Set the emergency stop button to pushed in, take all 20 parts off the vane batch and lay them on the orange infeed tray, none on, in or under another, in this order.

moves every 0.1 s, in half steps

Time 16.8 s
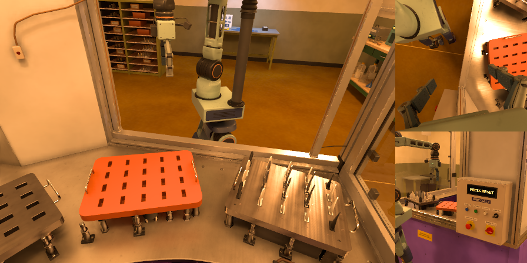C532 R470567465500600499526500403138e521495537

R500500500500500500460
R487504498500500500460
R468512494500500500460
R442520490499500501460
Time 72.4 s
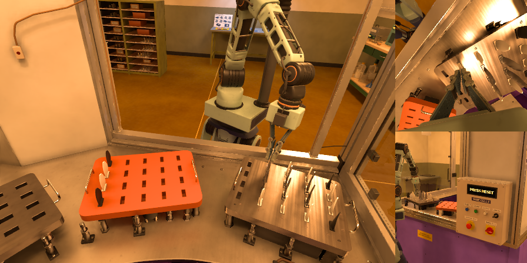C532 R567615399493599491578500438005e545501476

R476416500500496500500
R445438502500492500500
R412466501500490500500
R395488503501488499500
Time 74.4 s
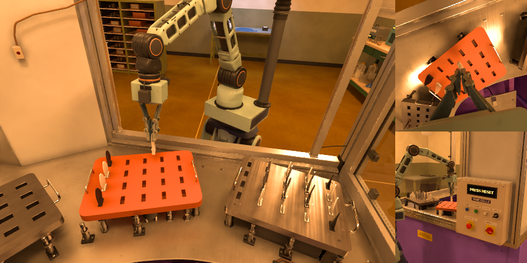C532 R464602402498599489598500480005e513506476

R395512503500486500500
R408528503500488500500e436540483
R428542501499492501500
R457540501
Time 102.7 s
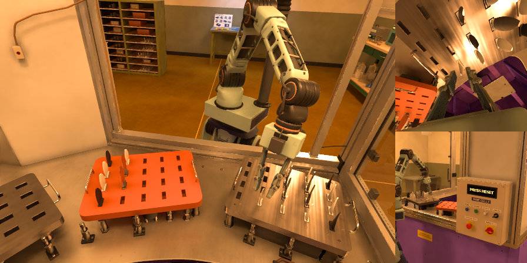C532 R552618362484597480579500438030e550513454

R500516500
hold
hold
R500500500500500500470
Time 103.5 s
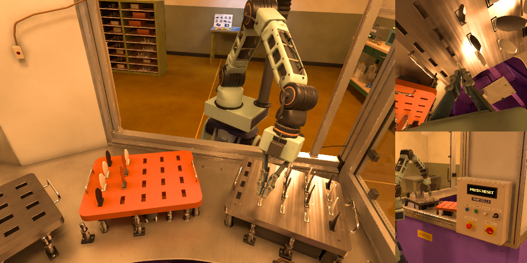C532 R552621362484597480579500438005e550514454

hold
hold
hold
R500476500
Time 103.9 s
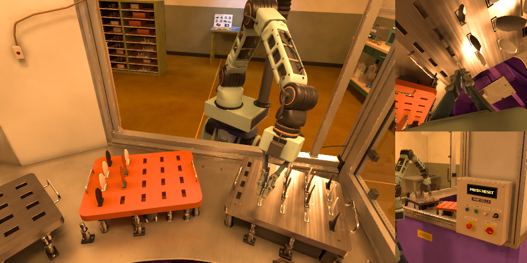C532 R552621362484597480579500438005e550514454

R499452501
R490426501500498500500
R476416500500496500500
R443436500501492499500
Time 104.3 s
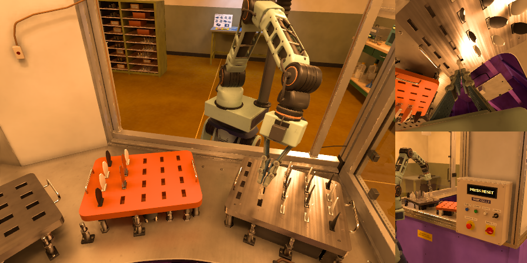C532 R550606362484597479580500440005e548510459

R412468499501486499500
R394490496500484500500
R393498498500484500500
R394500499500484500500
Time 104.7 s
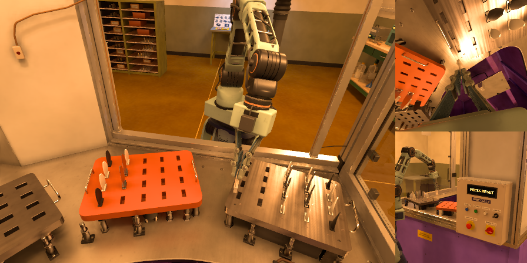C532 R528602361487597478586500449005e538509461

R394500499499484501500
R393502498499482501500
R394502499501482501500
R393502498501484501500
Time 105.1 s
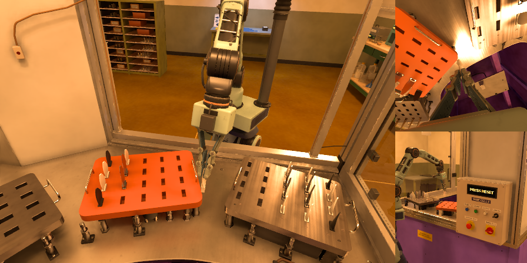C532 R504602361490597477592500461005e528510460

R395502498499484501500
R395500498499484501500
R394500499500484500500
R393502498500482500500
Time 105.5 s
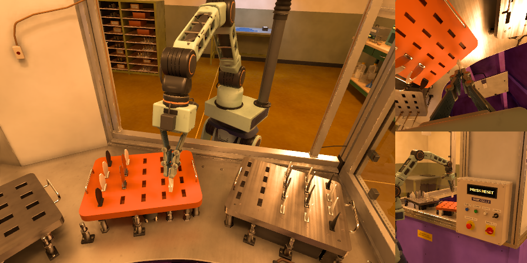C532 R484603360492597476596500471005e516515458

R393502498499482501500
R395506498499484501500
R398512498500486500500
R409528498500486500500
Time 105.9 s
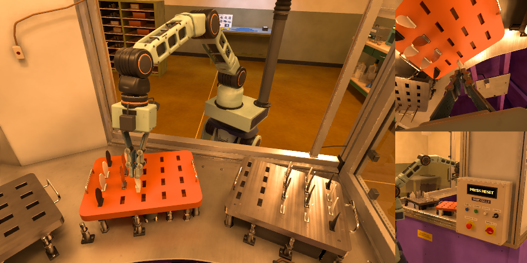C532 R460604360496597475599500484005e502525454

R428542498499488501500
R456542499
R483532499499498501500
R499516499
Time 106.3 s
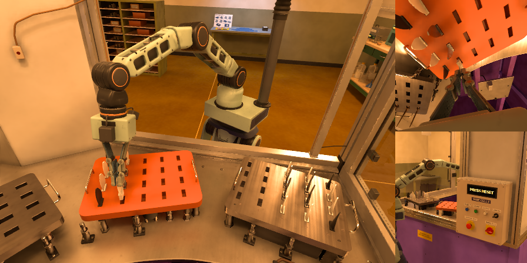C532 R447613360498597474600500491005e495533452

R501504499
hold
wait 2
R500502500
R500506503
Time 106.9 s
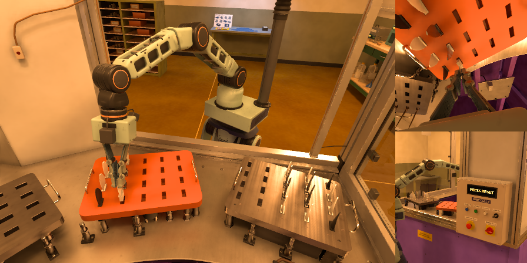C532 R447613360497597474600500491005e495533452

R500510503
R500510500
R500510500
R500512500
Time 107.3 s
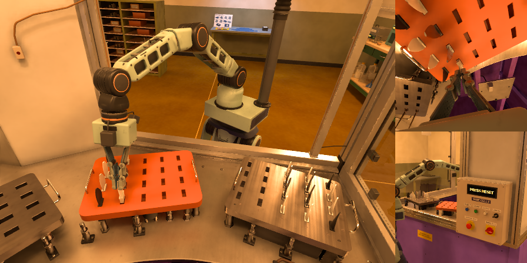C532 R447616360498597474600500491005e495533452

R500510500
R500510500
R500510500
R500512500
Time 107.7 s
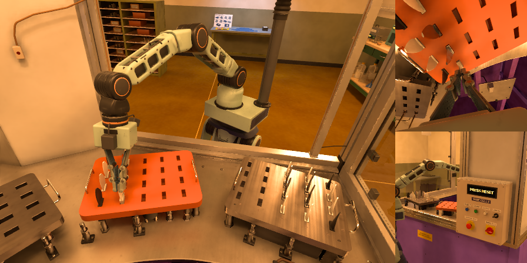C532 R447618360497597474600500491005e494534452

R500512500
R500508500
R500506500500500500524
hold
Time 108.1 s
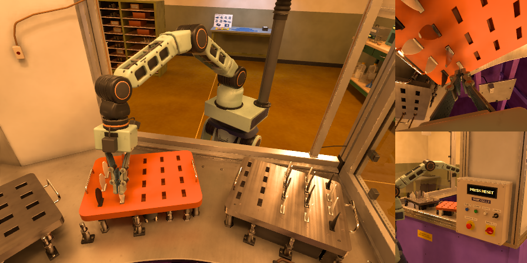C532 R447620360498597474600500491005e494535451

hold
hold
hold
hold
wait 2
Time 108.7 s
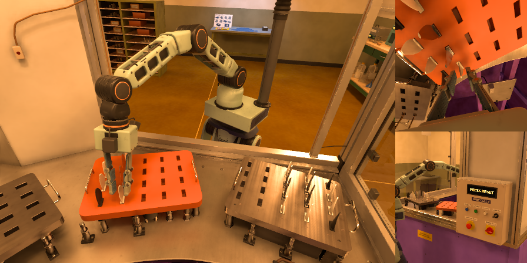C532 R447620360498597474600500491030e494535451

R500478500
R501452501
R511426503
R524418505501502499500
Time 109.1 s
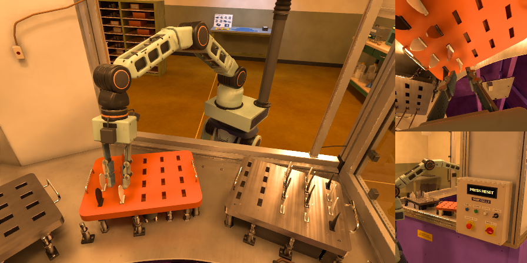C532 R448611360497597474600500491030e496532453

R555436513501506499500
R585466520503510500500
R602486526504512499500
R605496526504514499500
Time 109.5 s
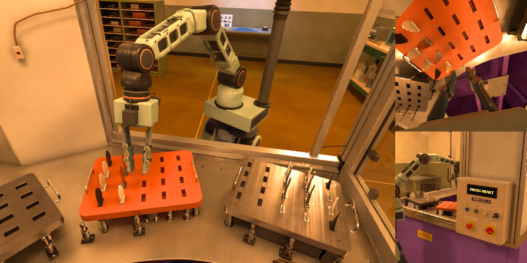C532 R464602364496597476599500485030e506519458

R602500526504514499500
R604500525503512497500
R604500525503512497500
R604500525506512497500
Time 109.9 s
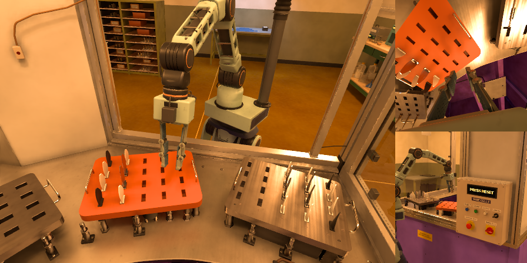C532 R487602370495597478597499474030e519509465

R604500525506512497500
R604500525503514497500
R604500525503514497500
R604500525504512499500
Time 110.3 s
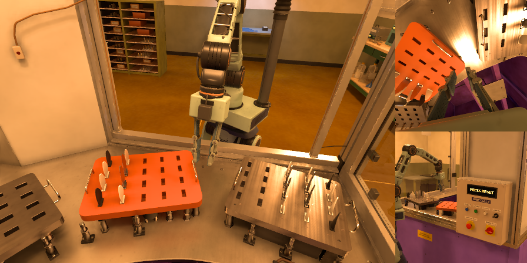C532 R510602375494598481594499465030e529504470

R604500525504512499500
R604500525504512499500
R605500526503512497500
R604502525503512497500
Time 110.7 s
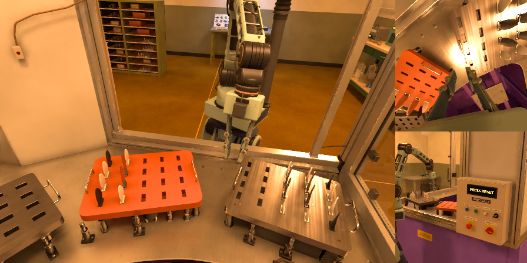C532 R533602381493598484590499456030e537501475

R604500525503512497500
R604500525504512499500
R604500525504512499500
R602500523503514497500
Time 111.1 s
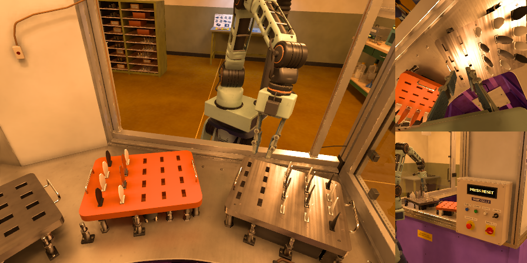C532 R556602386492599487585500448030e544501476

R602504523503514497500
R599510523503512497500
R584530518503508497500
R564546514501506499500
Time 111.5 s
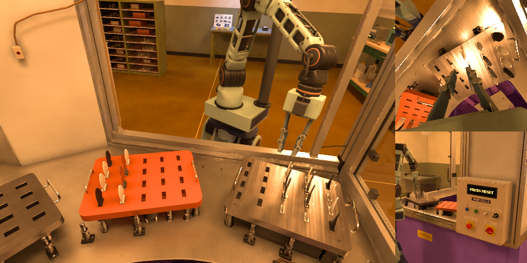C532 R576604391492599489580500440030e550502473

R538546509501504499500
R514534504
R500518500
hold
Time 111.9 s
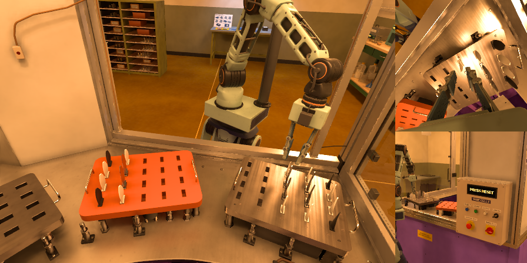C532 R583612393492599491579500439030e552504470

R500500500
hold
R500502500
R501518501
R501534501
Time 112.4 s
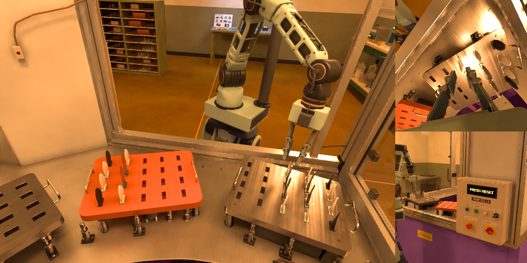C532 R583613392493599490579500439030e552504469

R503536500
R501528499
R500516500
hold
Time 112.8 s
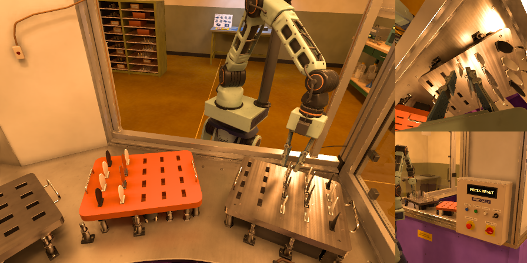C532 R583620393493599490579500439030e553506467

hold
R500500500500500500470
hold
hold
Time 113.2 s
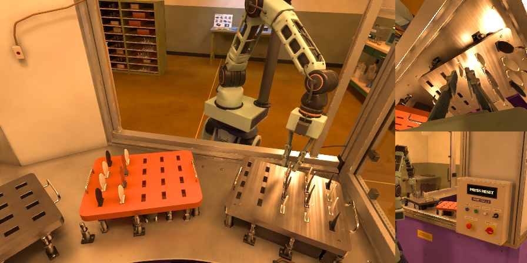C532 R583620393493599490579500439019e553506467

hold
hold
hold
hold
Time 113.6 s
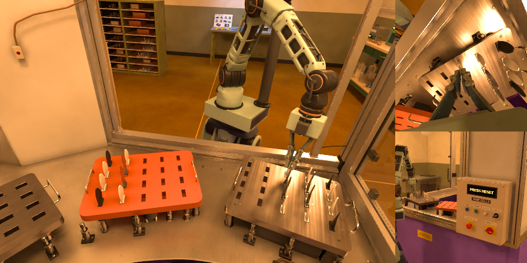C532 R583620393493599490579500439005e553506467

hold
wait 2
R500476500
R497452500
R489428502
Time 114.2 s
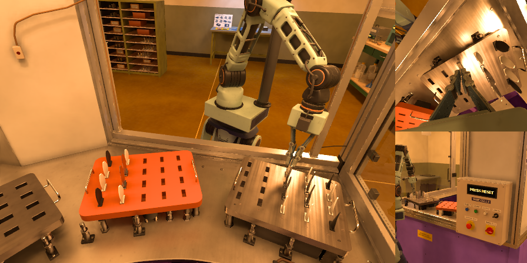C532 R583615393493599490579500439005e552505469

R476416503500498500500
R443434506500492500500
R413468509501488501500
R398490509503488500500
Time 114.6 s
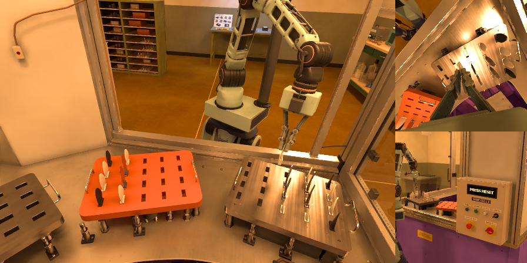C532 R571602394493599490582500443005e547500478

R393498510503488500500
R392500512500486500500
R392502512500486500500
R395502512501486501500
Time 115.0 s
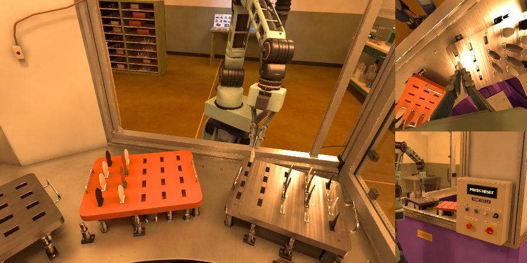C532 R547602396495599489588499452005e541498484

R395500509500486503500
R396500511499486501500
R395500512500488500500
R393502510501488501500
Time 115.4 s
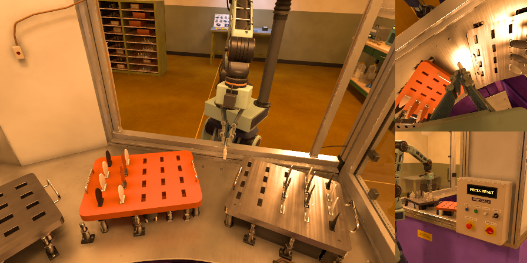C532 R524602399496599489592499461005e537497487

R393502510501486501500
R395500509500486500500
R393500510500486500500
R393502510500486503500
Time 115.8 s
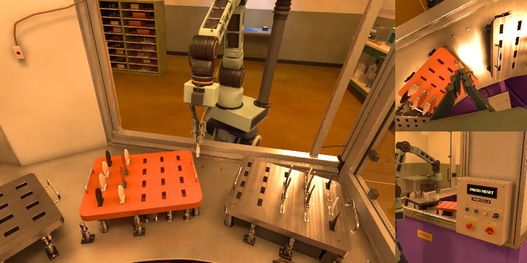C532 R500602401498599489596499471005e531499484

R393502510500486503500
R396500511499486501500
R395500512500488500500
R393504510500488500500
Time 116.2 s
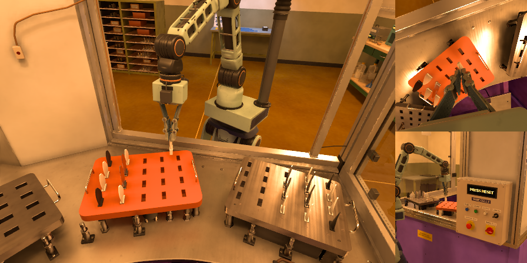C532 R479603403498599488598499480005e522501480

R398512509499486501500
R408528508499488501500
R426540508500492503500
R457542504500494503500
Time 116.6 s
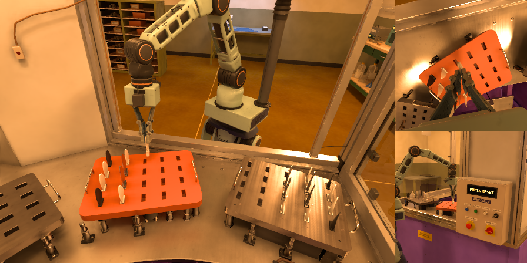C532 R456608405500599488600499490005e511507475

R484532501
R499516501
hold
R501500499
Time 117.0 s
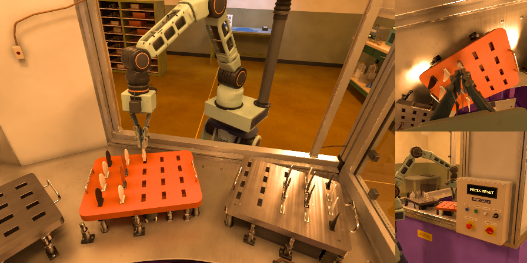C532 R454613405499599488600500491005e509508474

hold
hold
hold
R501500501
R500504503
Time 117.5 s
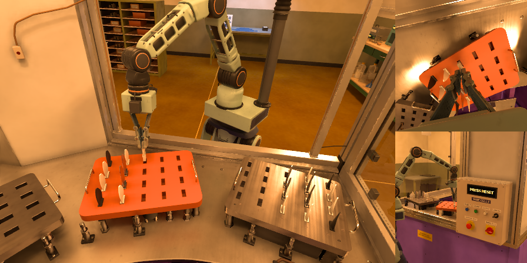C532 R454613405499599488600500491005e509508474

R499508501
R500510500
R500510500
R500510500
